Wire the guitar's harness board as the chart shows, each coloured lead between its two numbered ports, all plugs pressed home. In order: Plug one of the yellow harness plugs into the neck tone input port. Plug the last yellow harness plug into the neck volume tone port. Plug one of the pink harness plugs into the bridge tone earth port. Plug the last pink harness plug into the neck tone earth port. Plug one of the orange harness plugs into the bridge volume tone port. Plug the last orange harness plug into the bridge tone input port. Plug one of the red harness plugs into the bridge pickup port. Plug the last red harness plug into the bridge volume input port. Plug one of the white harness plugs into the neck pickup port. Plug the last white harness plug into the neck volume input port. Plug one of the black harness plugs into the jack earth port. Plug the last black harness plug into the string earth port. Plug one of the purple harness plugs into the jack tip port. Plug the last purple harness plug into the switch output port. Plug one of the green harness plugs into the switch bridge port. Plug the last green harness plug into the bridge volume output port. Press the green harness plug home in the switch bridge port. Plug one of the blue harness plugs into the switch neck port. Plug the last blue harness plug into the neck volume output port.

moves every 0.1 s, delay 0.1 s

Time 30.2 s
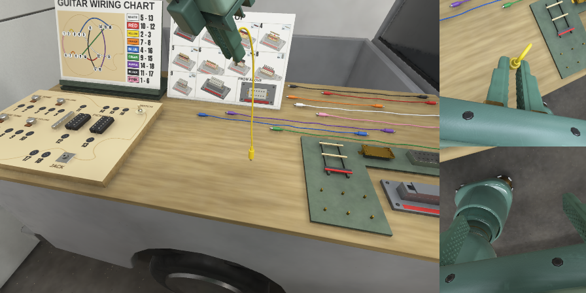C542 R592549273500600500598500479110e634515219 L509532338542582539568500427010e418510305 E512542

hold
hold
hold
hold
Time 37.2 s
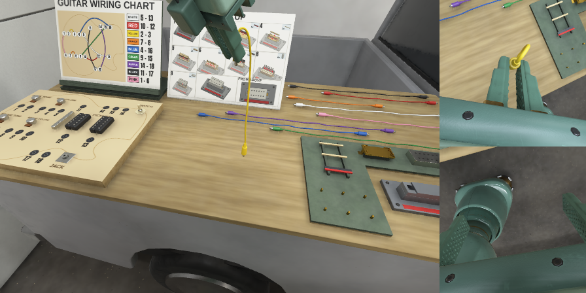C542 R592549273500600500598500479110e634515219 L509532338542582539568500427010e418510305 E512542

R499502509502500497494
R498504516504500495500
R497506523505500494487
R495508531507499493500
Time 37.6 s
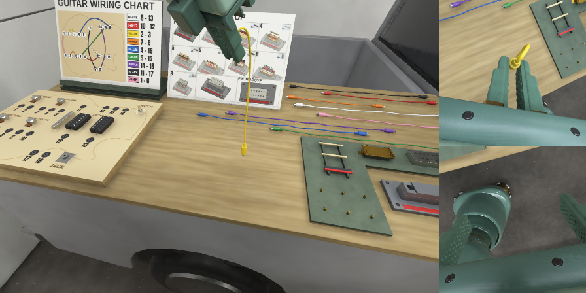C542 R591551279505600504598496479097e633514221 L509532338542582539568500427010e418509305 E512542

R493509537508499491492
R490511540509498491500
R486512540510496492494
R483513538510495494500
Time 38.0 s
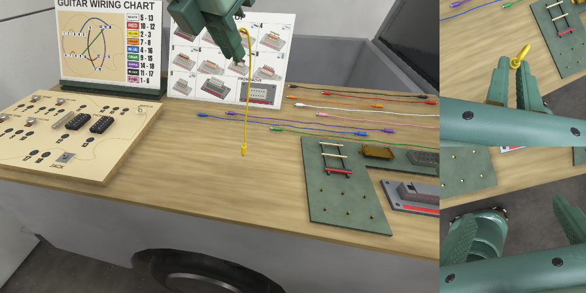C542 R588556295517597515597486480083e629509233 L509532338542582539568500427010e418509305 E512542

R480513537510495495493
R477514535510494497500
R474514532510493498494 L499500500500500499500
R472515530509493499500
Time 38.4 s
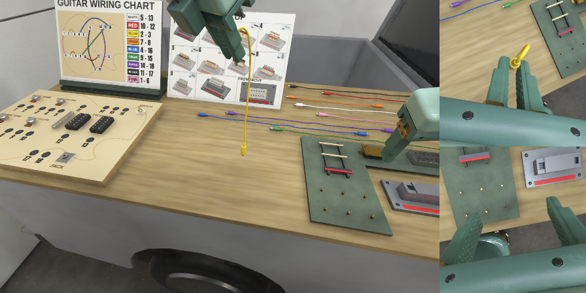C542 R579562311522593529597481486070e623508246 L509532338542582539568500427010e418509305 E512542

R469516528508492500494 L500499499
R466517525508492501500
R465517522508492501494
R463517519507491502500
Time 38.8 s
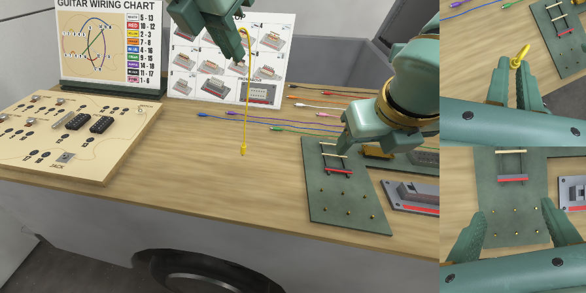C542 R565569322519589542598482494058e616511258 L509532338543582539568499427010e418510305 E512542

R462517517506490504494
R461517513505491505500
R460518510505491505495
R459517507504490505500
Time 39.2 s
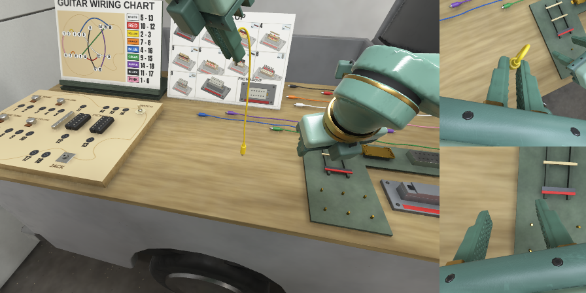C542 R549577329508586550599487506047e609516268 L509532338543582539568499427010e418510305 E512542

R458517505503490506496
R458516502503491506500
R460515500503492506497
R466513499502493506500
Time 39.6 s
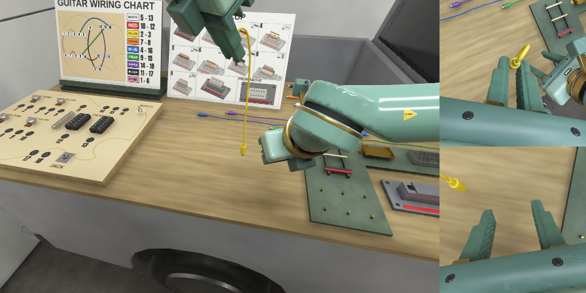C542 R531584331495584554598494519040e602523276 L509532338543582539568499427010e418510305 E512542

R473510498501493505500
R482506498501495503500
R488504499501497502500
R494502500
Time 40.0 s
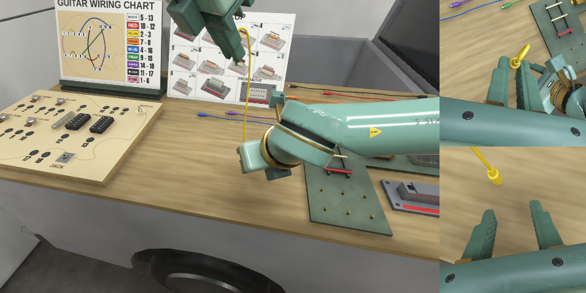C542 R521588331486582555596499527040e597528280 L509532338543582539568499427010e418510305 E512542

R499500500500500501503
R500500499
R500500499500500500497
hold
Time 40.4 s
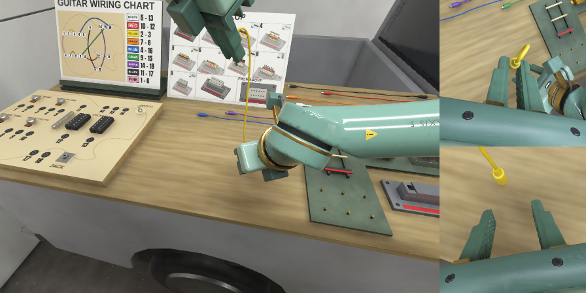C542 R520589331484582555596500527043e597529281 L509532338543582539568499427010e418510305 E512542

hold
hold
R499499501
R498498503
R497498507500500500503
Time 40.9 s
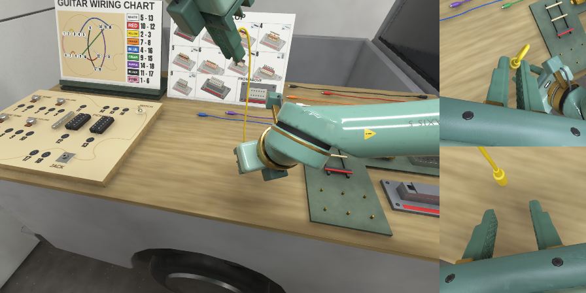C542 R520588331485582555596500527039e596529281 L509532338543582539568499427010e418510305 E512542

R496498510501500500496
R495497513
R494496515
R494497514
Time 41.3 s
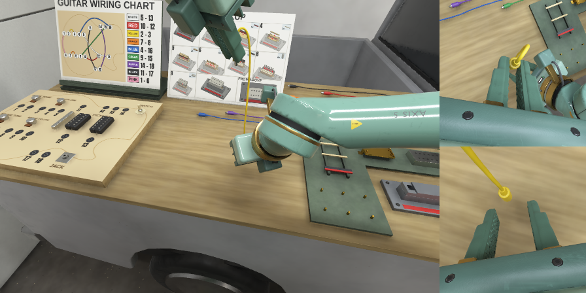C542 R518588336485582555596500527035e594529282 L509532338543582539568499427010e418510305 E512542

R495497512
R497498508
R498498504500500500503
R499499502
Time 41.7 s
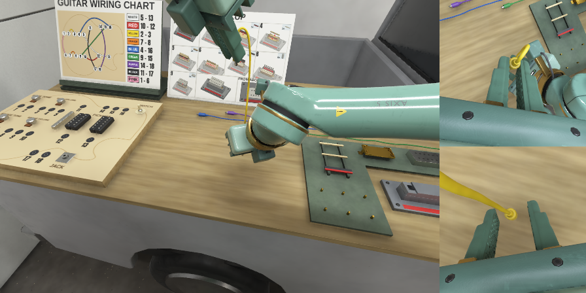C542 R516587341485582555596500527035e591529284 L509532338543582539568499427010e418510305 E512542

R499499501500500500495
hold
R500499499
hold
hold
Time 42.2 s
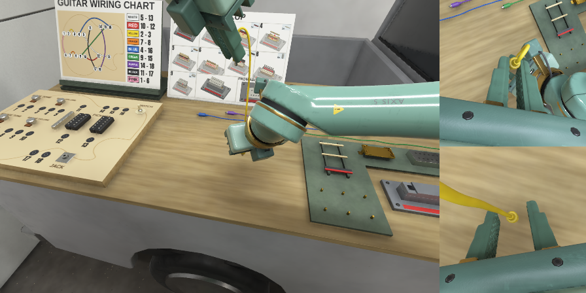C542 R516587342485582555596500527033e590529284 L509532338543582539568499427010e418510305 E512542

hold
R500499499500500500467
hold
hold
hold
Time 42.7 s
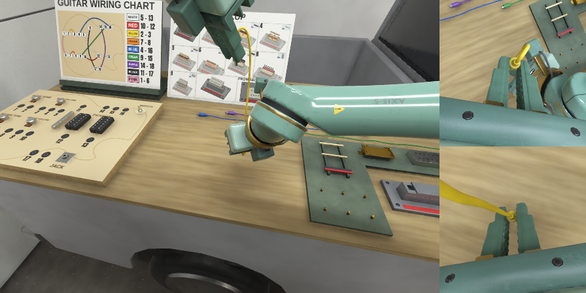C542 R516587342485582555596500527011e590529284 L509532338543582539568499427010e418510305 E512542

R500500500
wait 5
R500499499
hold
R500499499
hold
hold
R502498499501499500500
R504497499501498500500
R508496499500497500500
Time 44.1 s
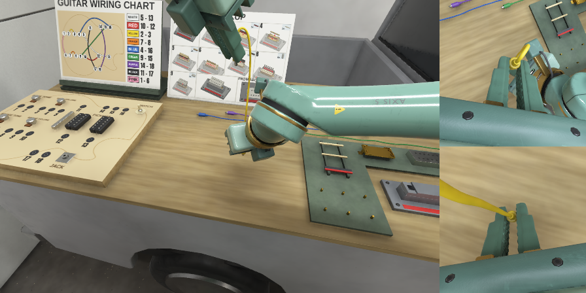C542 R516586341484582555596500528011e591529283 L509532338543582539568499427010e418510305 E512542

R512494499500496500500 L500500499
R516492498500495500500 L499502500
R518491498500494500500 L499506502500499500500
R520491498500493500500 L499511505500497500500
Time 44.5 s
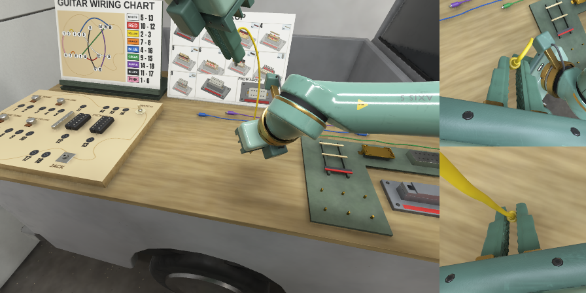C542 R521584341481582555594499533011e596528281 L509533338543581539568499427010e417510305 E512542

R521490498500493500500 L499517507500496501500
R521490498499493500500 L498523510500495501500
R521490498499493500500 L497527512500494500500
R521490499500493500500 L497529512500493500500
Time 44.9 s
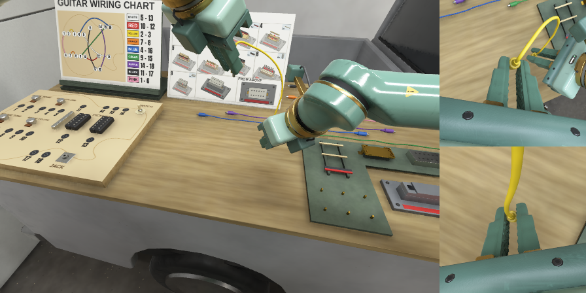C542 R530580340476582552590500543011e605527275 L508540342540582541572500431010e417513306 E512542

R520490499500493500500 L497530512500493500500
R517492499500494500500 L497530513500493500500
R514494499500496500500 L496530513501492500500
R510496499500497500500 L496530513501492500500
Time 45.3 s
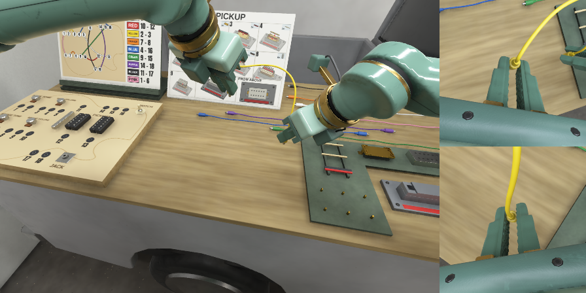C542 R538576340470582549585500552011e612527269 L507553347535582545579500439010e417519308 E512542

R506497499 L497531512500493500500
R503498499 L497530512500494500500
L497528512500494500500
L497523510500494500500
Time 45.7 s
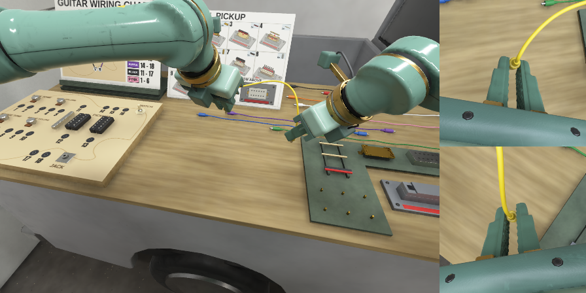C542 R541575340469582549584500554011e615527267 L506567353530582549585500447010e419525310 E512542

L498519508500495500500
L499513505501497500500
L499508503501498500500
L499503501
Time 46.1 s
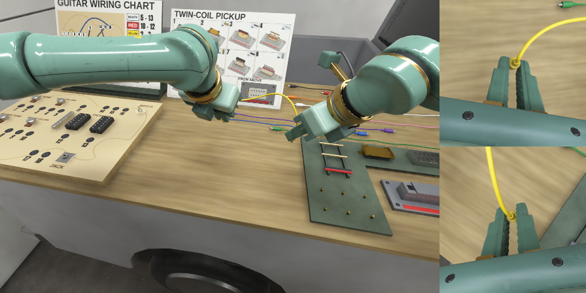C542 R541575340469582548584500554011e615527267 L505575357527582551589500454010e420530312 E512542

L500501500
hold
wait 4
L499498499
hold
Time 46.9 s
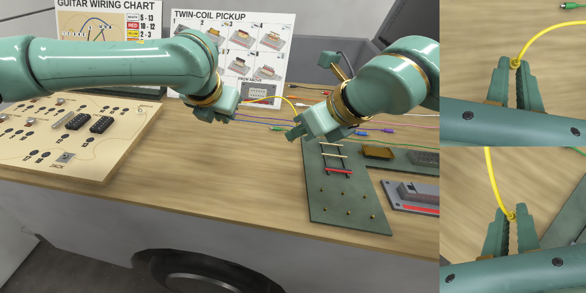C542 R541575340469582548584500554011e615527267 L505576358526582551589500454010e420530312 E512542

hold
hold
B500502500
B502507501
B503514502
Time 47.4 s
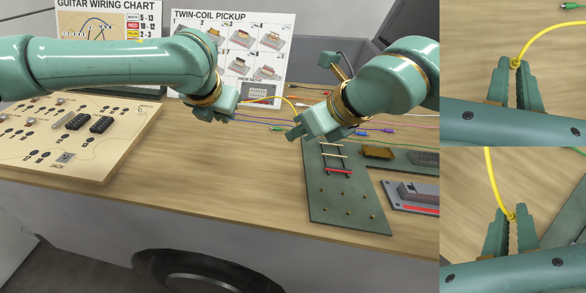C542 R541575340469582548584500554011e614527267 L505576358526582551589500455010e420530312 E512542

B505521504
B507528505
B508535506
B509541507
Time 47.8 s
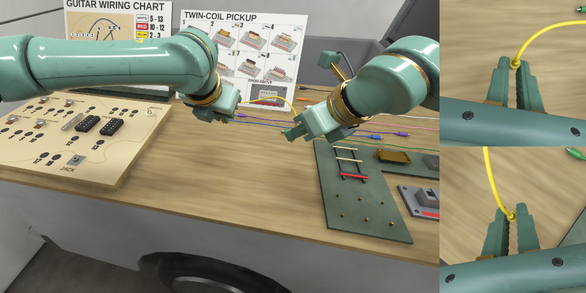C542 R541575340469582549584500554011e614527267 L505576358526582551589500455010e420530312 E512542

B511547508
B512553509
B513558510
B514562511
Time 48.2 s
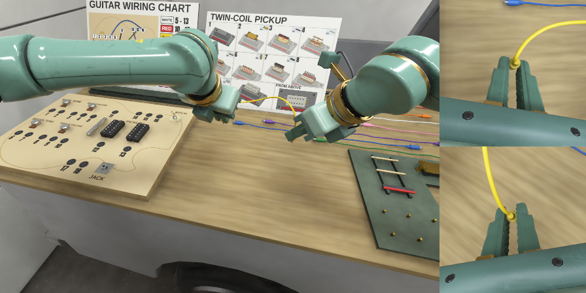C542 R541575340469582549584500554011e614527267 L505576358526582551589500455010e420530312 E512542

B514565511
B515567511
B516569512
B516570512
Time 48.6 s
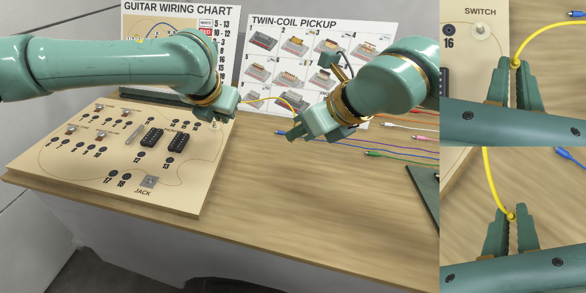C542 R541575340469582549584500554011e614527267 L505576358526582551589500455010e420530312 E512542

B515571512
B515570512
B515568512
B515566511
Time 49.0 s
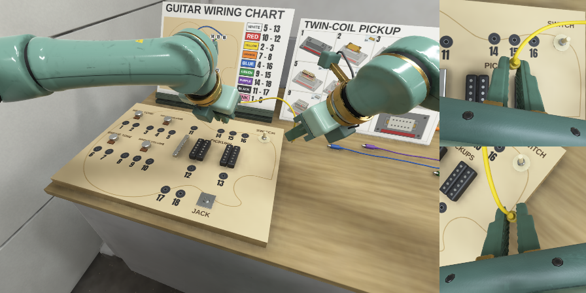C542 R541575340469582548584500554011e615527267 L505576358526582551589500454010e420530312 E512542

B514563511
B513559510
B512555509
B511550509
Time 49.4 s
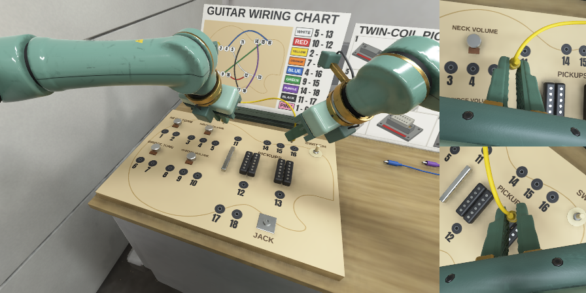C542 R541575340469582548584500554011e615527267 L505576357526582551589500454010e420530312 E512542

B510543508
B509538506
B507531505
B506524504
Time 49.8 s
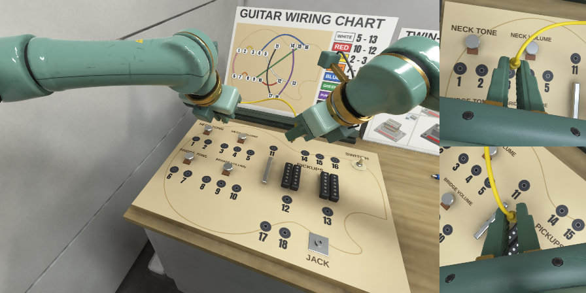C542 R541575340469582548584500554011e615527267 L505576357526582551589500454010e420530312 E512542

B504517503
B502509502
hold
hold
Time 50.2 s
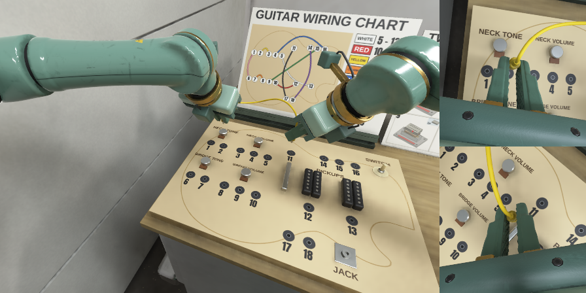C542 R542575340469582548584500554011e615527267 L505576357526582551589500454010e421530312 E512542

hold
hold
hold
E488500
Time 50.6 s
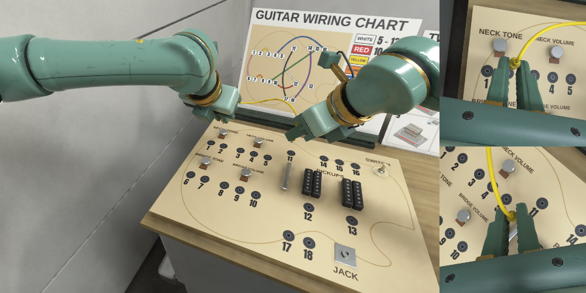C542 R541575340469582548584500554011e615527267 L505576357526582551589500454010e420530312 E512542

E470500
E457500
E463500
hold
